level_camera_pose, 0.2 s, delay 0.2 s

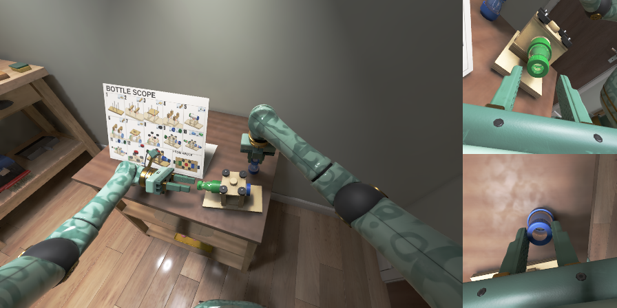R 89 498 420, 1 99 16, 99 1 -15, 30. L -143 506 317, 98 9 -15, -8 -50 -86, 46. Base. Head 3 48. Camera 1333, 0 74 67, 100 0 0
R522625355501599516599501485030 L464626329598509485492450414046 B500500500 E500500

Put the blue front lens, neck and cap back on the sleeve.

R522625355501599516599501485050
